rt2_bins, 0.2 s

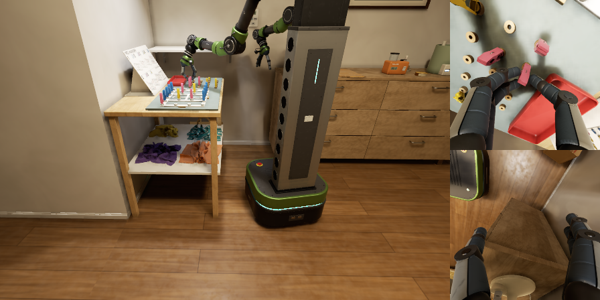R 618 0 867, 2 -6 -100, 94 35 0, 126, tips 0 -75 146, 12 74 147, -12 74 147. L 464 588 827, 2 -11 -99, -21 97 -11, 13, tips 0 15 145, 12 -16 146, -12 -14 147. Base. Camera -1268 636 1188, 87 -15 -48, -17 -99 0

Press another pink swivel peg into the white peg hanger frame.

0 128 128 128 128 128 128 0 128 128 128 128 128 128 128 128 128 128 128 129 128 128 128 247 128 126 128 128 130 128 128 130 128 128 128 128
